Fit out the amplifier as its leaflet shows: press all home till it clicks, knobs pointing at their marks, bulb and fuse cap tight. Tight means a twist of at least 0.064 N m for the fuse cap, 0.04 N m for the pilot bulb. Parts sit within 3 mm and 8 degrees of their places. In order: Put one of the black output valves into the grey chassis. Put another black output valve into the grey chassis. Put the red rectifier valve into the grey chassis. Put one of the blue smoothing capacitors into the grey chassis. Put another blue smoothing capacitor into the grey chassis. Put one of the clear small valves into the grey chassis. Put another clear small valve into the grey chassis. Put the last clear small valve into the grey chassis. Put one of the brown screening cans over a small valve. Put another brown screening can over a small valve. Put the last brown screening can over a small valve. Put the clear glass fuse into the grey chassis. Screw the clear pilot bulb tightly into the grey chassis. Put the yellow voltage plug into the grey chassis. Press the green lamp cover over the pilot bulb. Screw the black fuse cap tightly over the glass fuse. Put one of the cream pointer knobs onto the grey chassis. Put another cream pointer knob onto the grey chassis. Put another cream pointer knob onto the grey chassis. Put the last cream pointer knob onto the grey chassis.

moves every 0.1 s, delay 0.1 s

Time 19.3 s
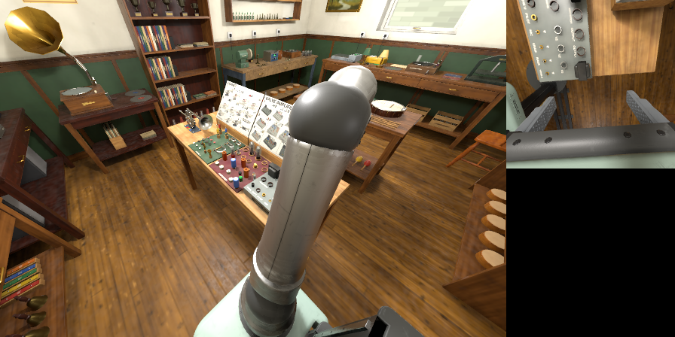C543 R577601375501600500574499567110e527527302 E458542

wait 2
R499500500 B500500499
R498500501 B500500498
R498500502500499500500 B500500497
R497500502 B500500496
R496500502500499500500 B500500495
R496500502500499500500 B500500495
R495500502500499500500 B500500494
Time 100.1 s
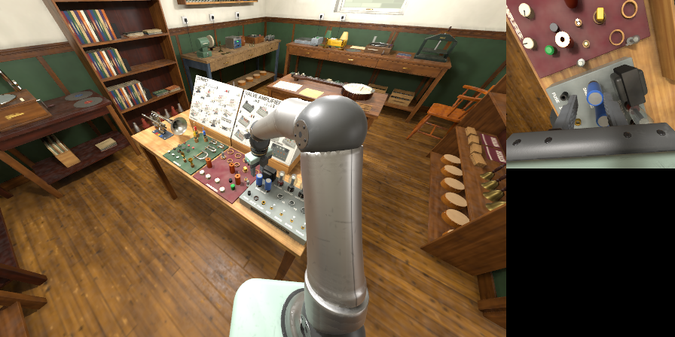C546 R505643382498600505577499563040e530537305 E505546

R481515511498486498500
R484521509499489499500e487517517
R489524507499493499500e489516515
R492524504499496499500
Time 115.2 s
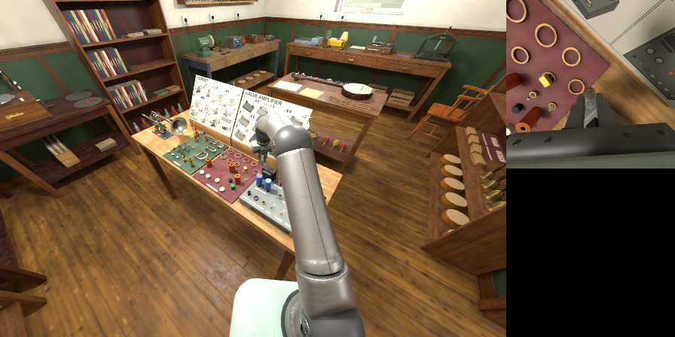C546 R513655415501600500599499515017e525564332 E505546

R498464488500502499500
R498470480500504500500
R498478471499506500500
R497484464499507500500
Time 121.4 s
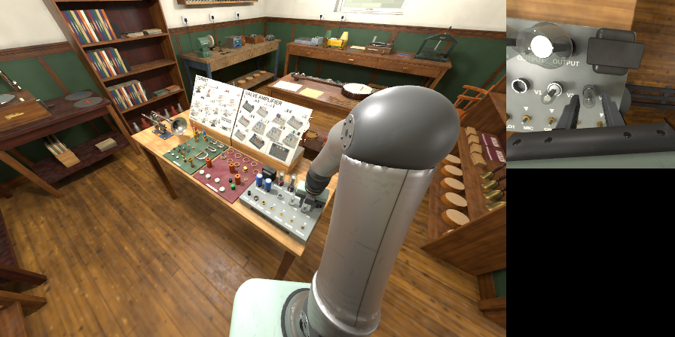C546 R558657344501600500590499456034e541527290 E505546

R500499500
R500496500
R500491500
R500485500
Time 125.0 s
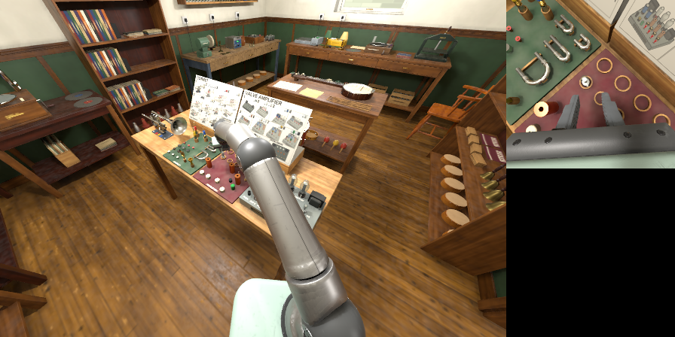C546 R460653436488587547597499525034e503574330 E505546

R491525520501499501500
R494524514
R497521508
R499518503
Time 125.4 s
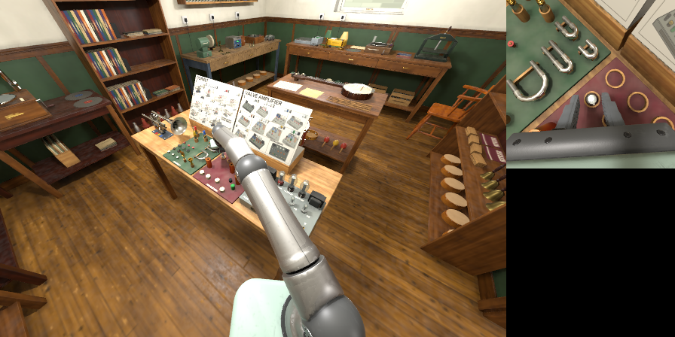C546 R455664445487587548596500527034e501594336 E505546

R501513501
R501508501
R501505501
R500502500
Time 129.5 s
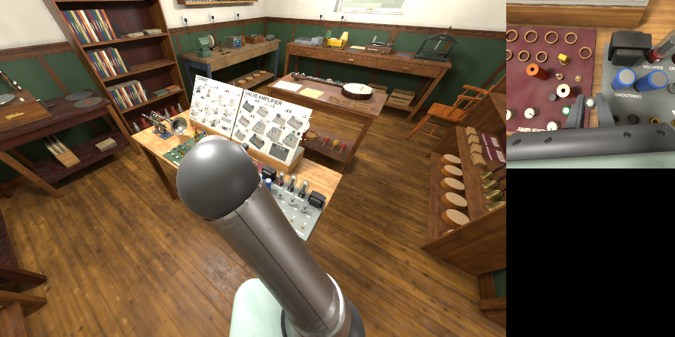C546 R494647379525586544587500451017e491540283 E505546

R535502473499515499500
R535502473499515499500
R535502474500515500500
R535501478500514500500
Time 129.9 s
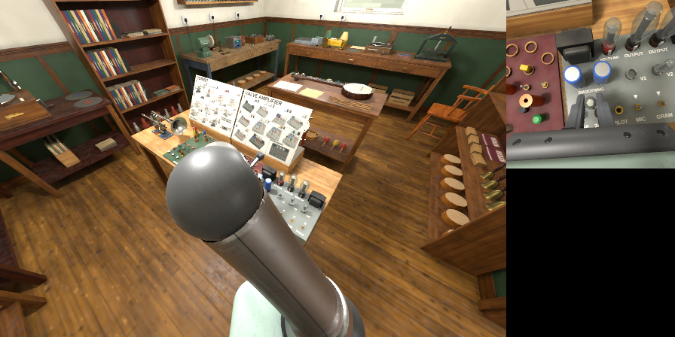C546 R510648367534586537573500432017e492537276 E505546

R536502485500512499500
R536505493499509499500
R532509501499506500500
R526511508500504500500
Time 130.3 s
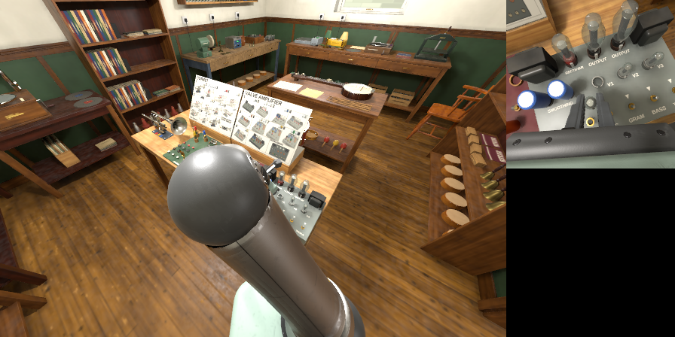C546 R526649360541586530560500420017e494536276 E505546

R518510508
R511509506
R505507503
R501504502
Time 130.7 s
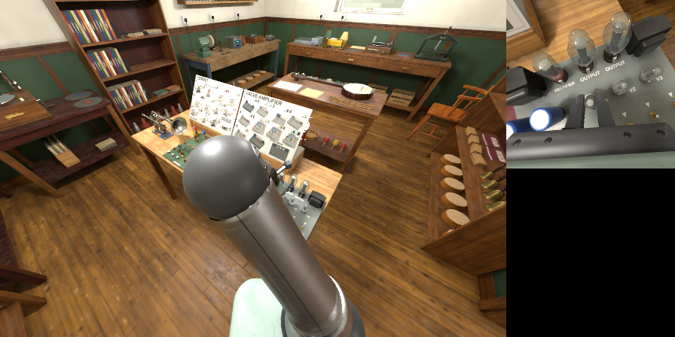C546 R534653363542586529557500418017e494538283 E505546

hold
hold
R499501501
hold
R500501501
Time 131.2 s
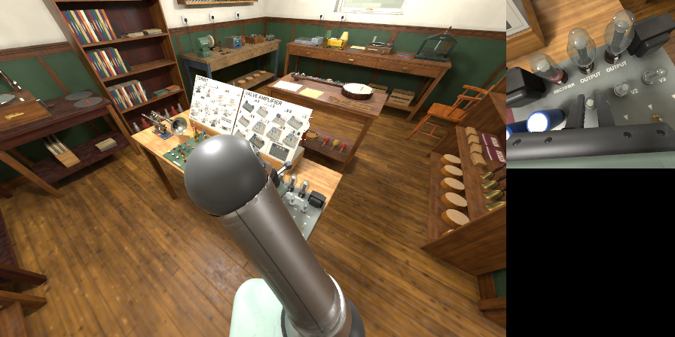C546 R534655363542586529557500418017e494539285 E505546

R501502501500500501500
R500503501
R500504501
R501505501500499500500
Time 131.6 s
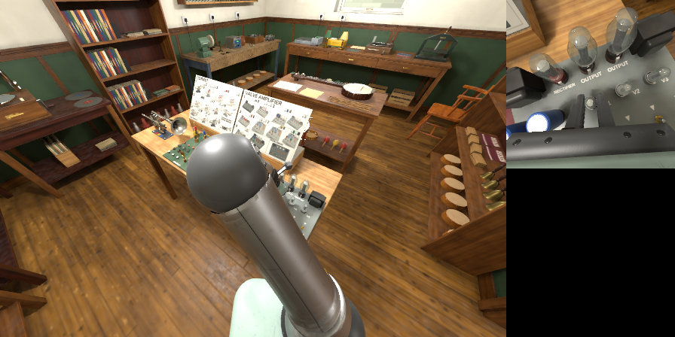C546 R534656364541587529557500418017e494539286 E505546

R500505501
R500506502
R500506502
R501507502
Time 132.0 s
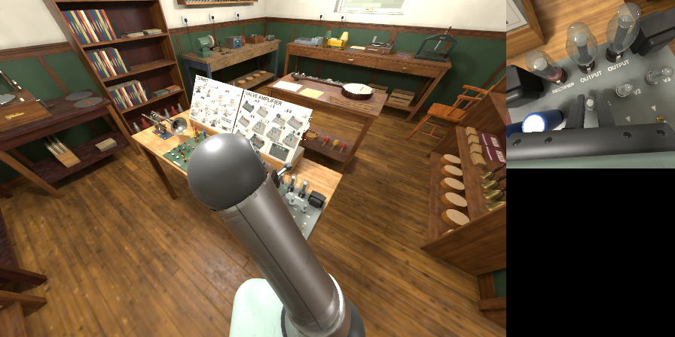C546 R535657364541587529558500418017e494540287 E505546

R501508502
R501507502
R501507502
hold
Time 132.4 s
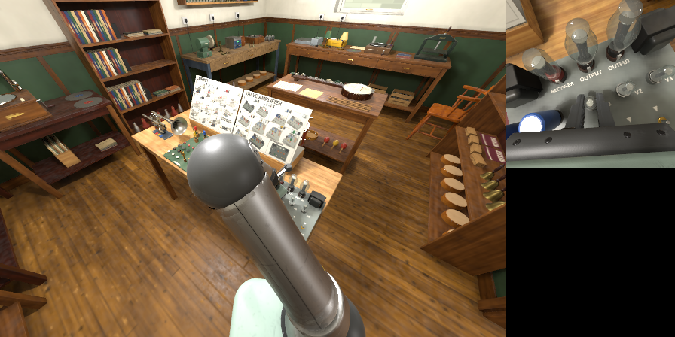C546 R535658364541587529558500418017e493541288 E505546

R501508502
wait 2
R501507502
hold
R501505502
R500504501
R500502501
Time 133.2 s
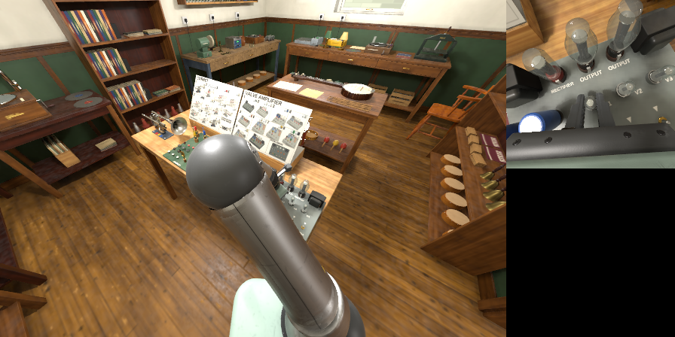C546 R535658364541587529558500418017e493541288 E505546

R500500501
R500499501
R499498501
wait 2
R499498501501500500527
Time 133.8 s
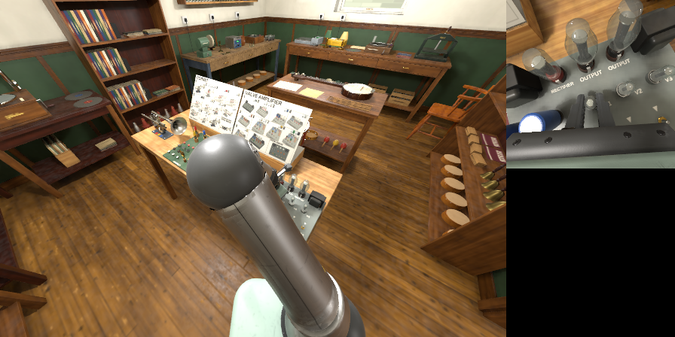C546 R535658364541587528558500418017e493541287 E505546

hold
hold
hold
R500499499
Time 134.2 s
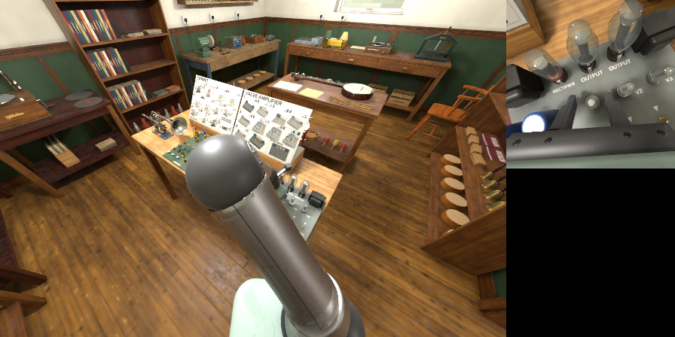C546 R534658364541587529558500418044e493541287 E505546

R499497499
R498492498
R496485497
R495480496
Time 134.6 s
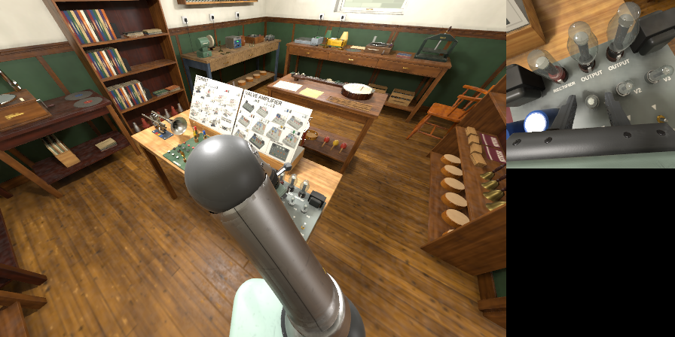C546 R534656364541587529558500418044e494540285 E505546

R493477496
R489477498500499500500
R484479502499496500500
R477483508499493500500
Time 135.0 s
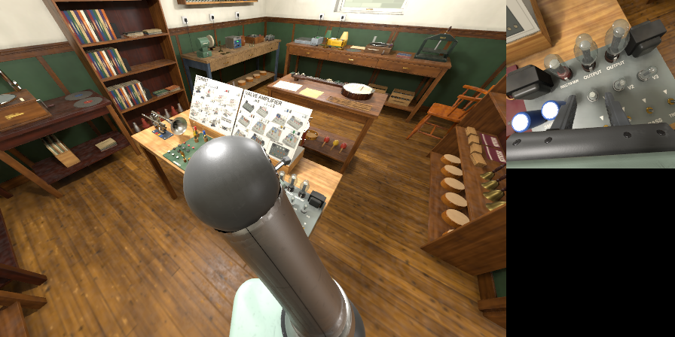C546 R530646362540587530558501419044e497535277 E505546

R471487513499490501500
R466491516499488501500
R464495519498486501500
R463499521498484501500
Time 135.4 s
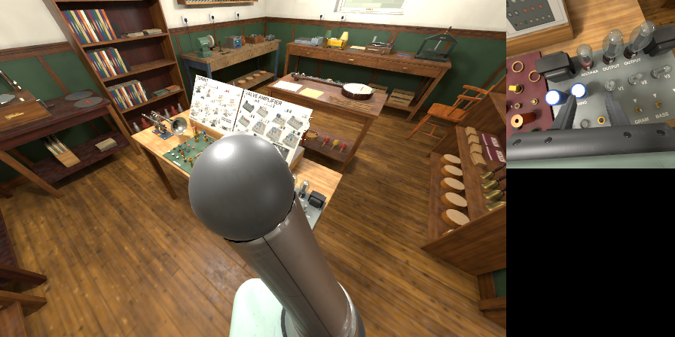C546 R518640367535588534569500428044e499533275 E505546

R464501523498484501500
R464503524498483501500
R464504526499483501500
R464505526499483501500
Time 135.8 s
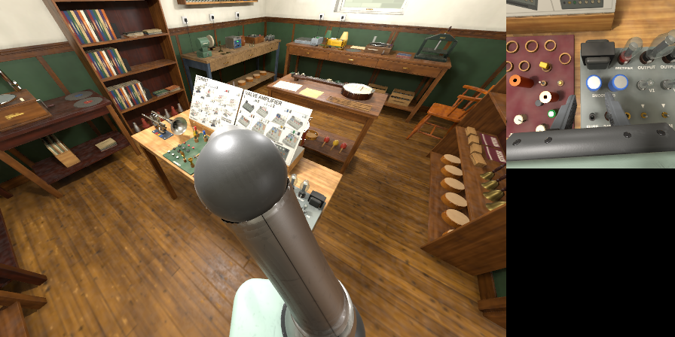C546 R502640377525589538585498447044e499535281 E505546

R463505526498483501500
R464506527498483501500
R465506527499483501500
R464506526499483500500
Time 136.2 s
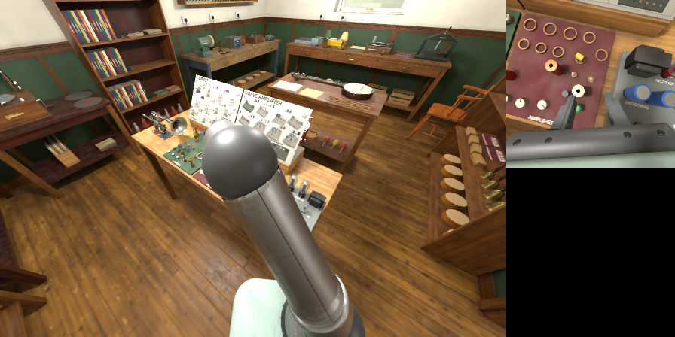C546 R485642389514590541596498471044e498540291 E505546

R463507525499483500500
R463508525498482501500
R463507526498482501500
R464507526499483501500
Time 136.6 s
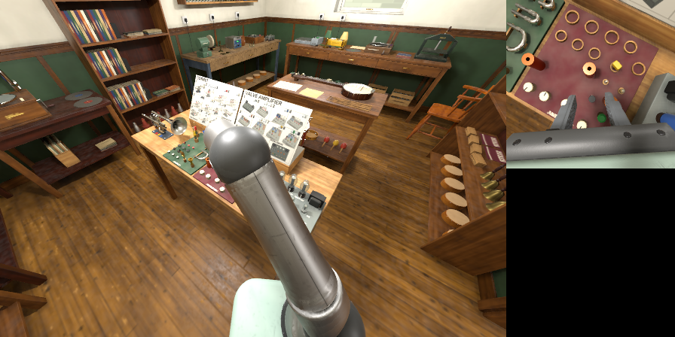C546 R469645400503591541600498497044e497547303 E505546

R463507525499483501500
R465508525499484501500
R466509525499485501500
R469512525499487500500
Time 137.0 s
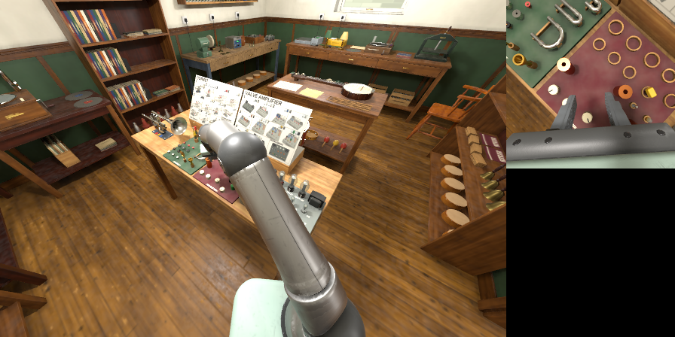C546 R452649411492592538597499523044e496559315 E505546

R473516525499490500500
R477519523500494501500
R483520519500496501500
R489520513
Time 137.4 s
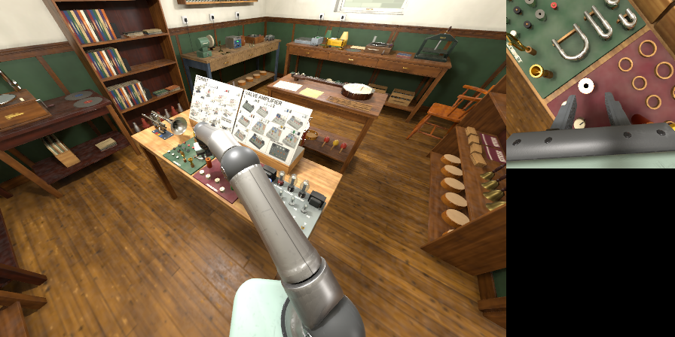C546 R440655422487593535593499538044e493578326 E505546

R495521508501499500500
R498518504
R499515502
R500512501
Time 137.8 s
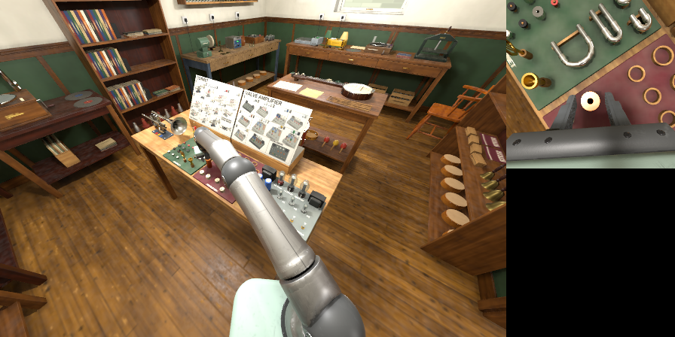C546 R437664426486593534592499540044e492590330 E505546

R500508500
R500504500
hold
hold
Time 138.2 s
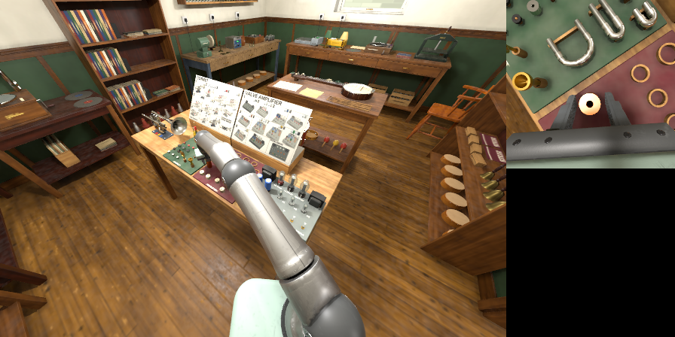C546 R437668426486593535592499540044e492592330 E505546

hold
R500500500500500500492
hold
hold
R500500500500500500492
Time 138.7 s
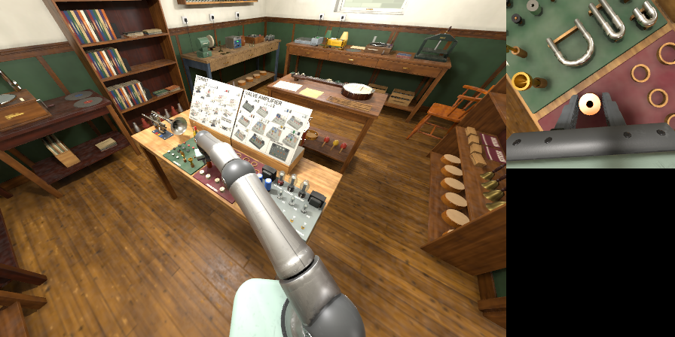C546 R437668426486593535592499540036e492592330 E505546

hold
R500500500500500500492
hold
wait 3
R500498499
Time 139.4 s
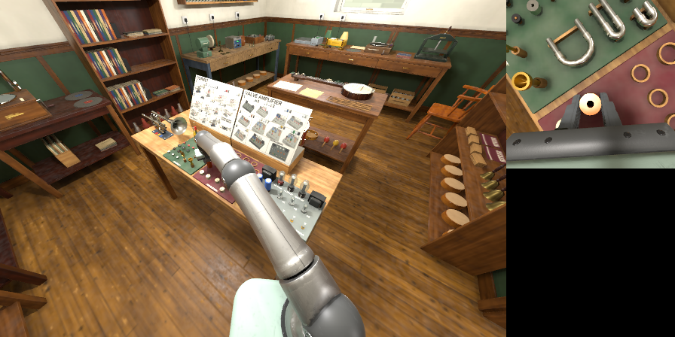C546 R437668426486593535592499540029e492592330 E505546

R500494499
R501488498
R503483496500501500500
R506476493500502500500
